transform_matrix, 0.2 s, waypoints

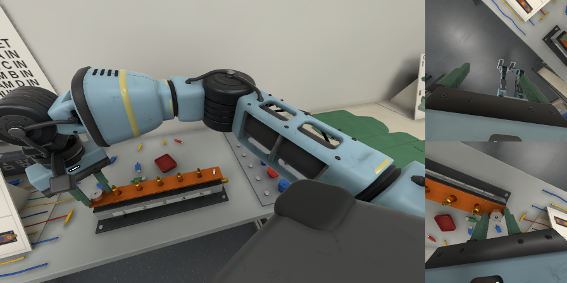R 527 15 104, 0 -1 -100, -16 99 -1, 34. L 399 290 291, 0 0 -100, 0 -100 0, 110. Base. Head -40 40. Camera 190 -55 441, 59 -49 -64, -64 -77 0
right matrix: -0.987 -0.162 0.003 0.527 -0.162 0.987 -0.007 0.015 -0.002 -0.007 -1.000 0.104; gripper: 0.034
left matrix: 1.000 0.002 0.000 0.399 0.002 -1.000 -0.001 0.290 0.000 0.001 -1.000 0.291; gripper: 0.110
base: 0.000 0.000 0.000
head: -0.696 0.698

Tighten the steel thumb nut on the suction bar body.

right matrix: -0.806 -0.592 0.006 0.526 -0.592 0.806 -0.005 0.015 -0.002 -0.007 -1.000 0.104
left matrix: 1.000 0.002 0.000 0.399 0.002 -1.000 -0.001 0.289 0.000 0.001 -1.000 0.291
